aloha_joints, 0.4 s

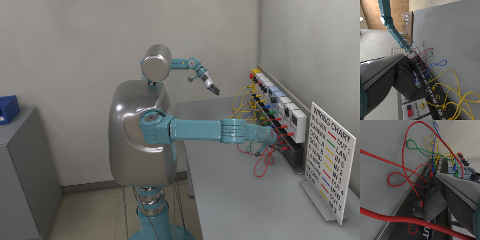R joints 104 26 -123 81 81 -8 -36, 654 -71 70, 67 0 -74, 0 100 0, 8, tips 18 30 107, 18 64 108, 6 43 74. L joints 75 100 -61 124 -57 44 91, 440 341 228, 67 0 -75, 0 100 0, 11, tips 17 -28 107, 17 -66 108, 6 -43 75. Torso joints 268. Base. Camera 130 -1368 921, 4 90 -44, 99 -9 -9
[1.315, 1.738, -1.065, 2.173, -1.002, 0.770, 1.580, 0.12, 0.017, -0.028, 0.107, 0.017, -0.066, 0.108, 0.006, -0.043, 0.075, 1.821, 0.448, -2.141, 1.417, 1.421, -0.135, -0.623, 0.08, 0.018, 0.030, 0.107, 0.018, 0.064, 0.108, 0.006, 0.043, 0.074, 0.268, 0.000, 0.000, 0.000]

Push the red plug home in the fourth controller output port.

[1.314, 1.738, -1.066, 2.172, -1.003, 0.769, 1.580, 0.12, 0.017, -0.027, 0.107, 0.017, -0.066, 0.108, 0.006, -0.043, 0.075, 1.719, 0.493, -1.972, 1.416, 1.380, -0.241, -0.702, 0.09, 0.018, 0.030, 0.106, 0.018, 0.063, 0.107, 0.006, 0.043, 0.074, 0.268, 0.000, 0.000, 0.000]
